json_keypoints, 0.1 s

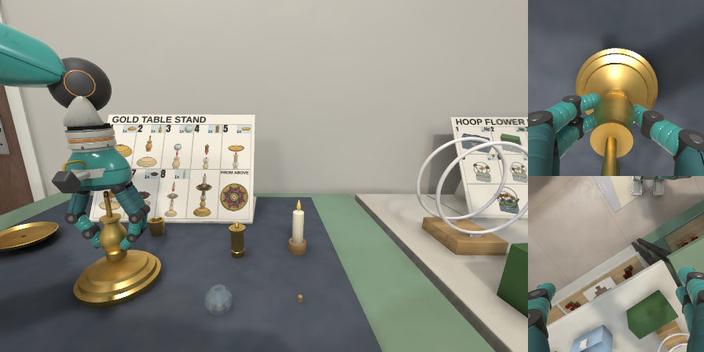R 423 -302 313, 0 0 -100, 0 100 0, 126, tips 0 -75 146, 12 74 147, -12 74 147. L 371 448 86, 1 -3 -100, -55 84 -3, 30, tips 0 24 144, 12 -24 146, -12 -23 146. Base. Camera 188 49 292, 82 50 -26, 52 -85 0
{"right": {"points": [423.1, -302.2, 432.9, 423.3, -375.0, 312.8, 423.4, -228.9, 313.1], "thumb": [0.0, -74.9, 145.6], "index": [11.5, 73.7, 146.7], "middle": [-11.5, 73.7, 146.7]}, "left": {"points": [369.7, 452.2, 206.4, 357.8, 469.4, 85.6, 385.1, 427.6, 87.3], "thumb": [0.0, 23.5, 144.4], "index": [11.5, -24.2, 145.6], "middle": [-11.5, -22.9, 145.7]}, "base": [0.0, 0.0, 0.000]}

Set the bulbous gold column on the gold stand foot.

{"right": {"points": [423.4, -302.5, 432.7, 423.7, -375.3, 312.6, 423.7, -229.2, 312.9]}, "left": {"points": [373.3, 451.6, 207.4, 372.5, 465.4, 86.9, 375.7, 430.3, 88.0], "thumb": [0.0, 4.3, 137.3], "index": [11.5, -8.4, 141.2], "middle": [-11.5, -8.3, 141.7]}, "base": [-0.2, 0.1, 0.000]}
